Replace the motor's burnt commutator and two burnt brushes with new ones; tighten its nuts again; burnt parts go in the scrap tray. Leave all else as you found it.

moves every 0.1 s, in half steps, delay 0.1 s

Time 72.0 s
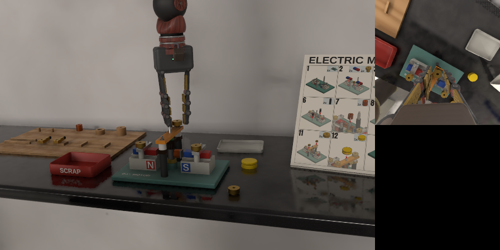C515 R490558502501600501599499516033e428423446

R497496499500612500500
R499496498500612500500
R498496497500614500500
R498496497500614500500
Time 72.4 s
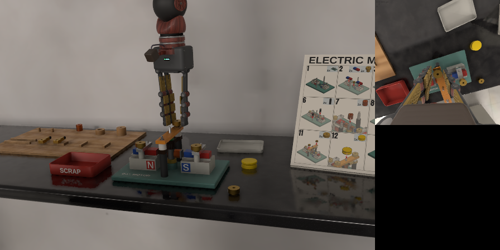C515 R490558503501600500579500438033e428423446

R496496498502612499500
R496496498502612499500
R496496498500614500500
R498496497501614502500
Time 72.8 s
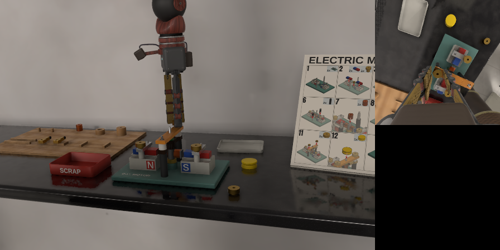C515 R490557503501600500508500400033e428423446

R499496498500614500500
R499496498500614500500
R497496499502612499500
R496496498502612499500
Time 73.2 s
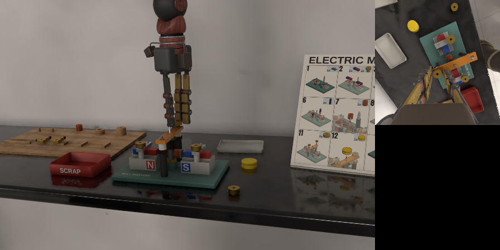C515 R490558503501600500431500428033e428423446

R496494498500614500500
R498496497500614500500
R499496498502612499500
R499496498502612499500
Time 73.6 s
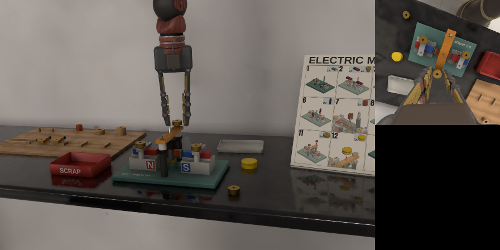C515 R490558502501600500400501502033e428423446

R496496498500606500500
R496496498500568500500
hold
hold
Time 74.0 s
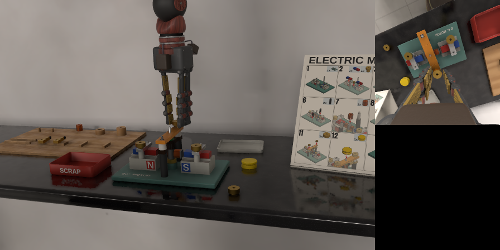C515 R490557503501600500419500559033e428423446

R498496497500500500500
hold
R499496498500500500488
R497496499500498500500
R497496499500496500500
R498496497500490500500
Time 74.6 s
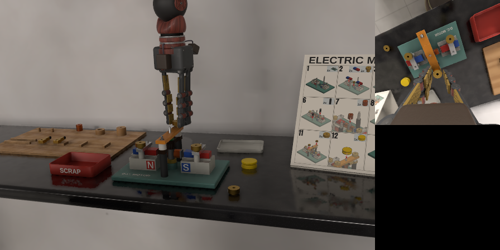C515 R490557503501600500419500559033e428423446

R498496497500478500500
R498496497500446500500
R498496497500414500500
R498496497500394500496
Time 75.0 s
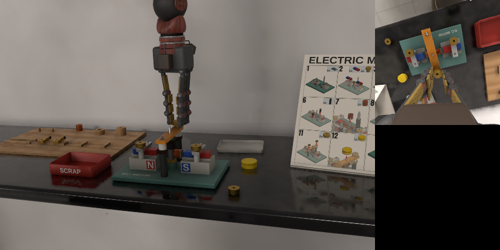C515 R490557503501600500409500541024e428423446

R498496497500388500500
R498496497500388500500
R498496497500388500500
R499496498500386500500
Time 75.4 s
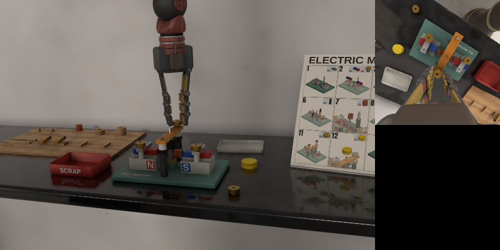C515 R490557503501600500407501464024e428423446

R499496498500386500500
R497496499500386500500
R497496499500386500500
R497496499500386500500
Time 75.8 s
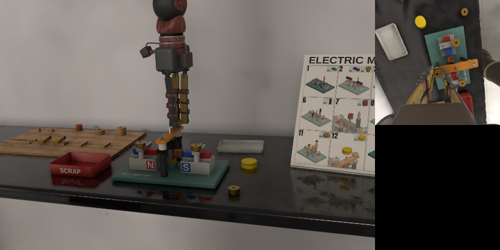C515 R490557502501600500464501407023e428423446

R497496499500388500500
R497496499500388500500
R497496499500386500500
R497496499500386500500
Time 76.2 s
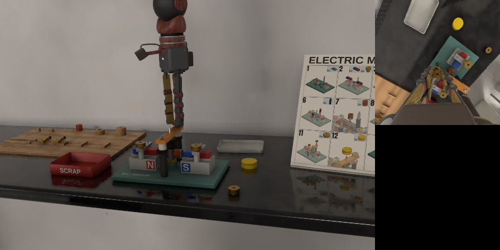C515 R490557502501600501544500410023e428423446

R496496498500386500500
R496496498500386500500
R496496498500388500500
R496496498500388500500
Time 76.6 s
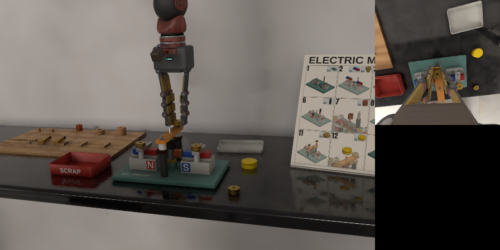C515 R490557502501600501596500473023e428423446

R496496498499386498500
R496496498499386498500
R496496498500386500500
R496496498500386500500
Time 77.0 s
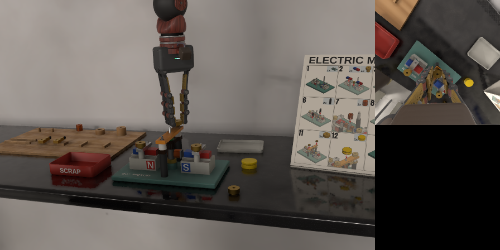C515 R490557503501600500585499553023e428423446

R496496498500386500500
R496496498500388500500
R496496498500388500500
R496496498500386500500
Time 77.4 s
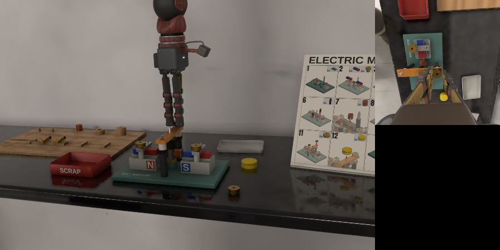C515 R490557503501600500519499598023e428423446

R496496498500394500500
R498496497500432500500
hold
hold
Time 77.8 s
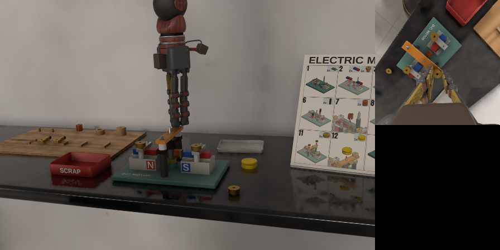C515 R490557503501600501451500587023e428423446

hold
R498496497500508500514
R498496497500522500509
R498496497500556500500
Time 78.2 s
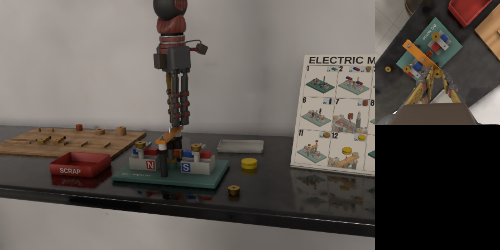C515 R490557503500600501451500587023e428423446

R498496497500590500500
R496496498500610500500
R497496499500618500500
R497496499500620500500
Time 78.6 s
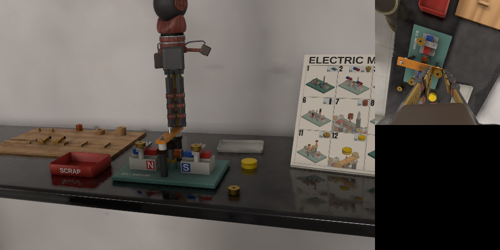C515 R490557502500600501507499600033e428423446

R497496499500620500500
R498496497500620500500
R498496497500622500500
R498496497500622500500
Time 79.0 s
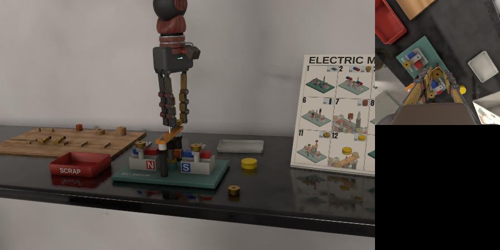C515 R490557503500600501581499558033e428423446

R497496499500620500500
R497496499500620500500
R499496498500620500500
R498496497500622500500
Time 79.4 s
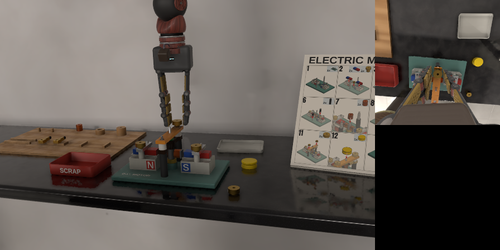C515 R490557503501600500597500474033e428423446

R498496497502622499500
R496496498502620499500
R496494498500620500500
R496496498500620500500
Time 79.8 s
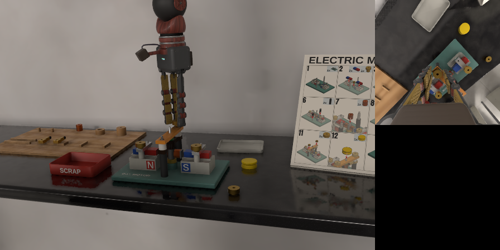C515 R490557503501600501541500409033e428423446

R499496498500622500500
R498496497501622502500
R499496498502620499500
R498496497502620499500
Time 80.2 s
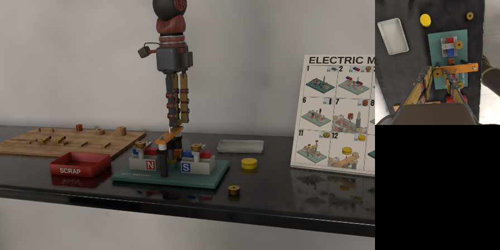C515 R490557503501600500455500411033e428423446

R496496498500612500500
R496496498500572500500
R497496499500528500500
hold
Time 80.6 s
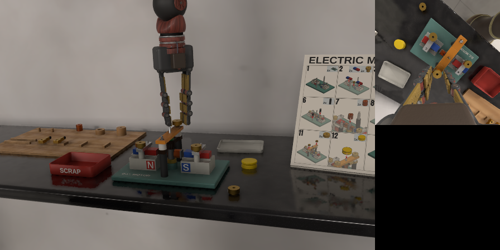C515 R490557502501600500406501465033e428423446

hold
R498496497502496499488
R498496497502494499500
R498496497500490500500
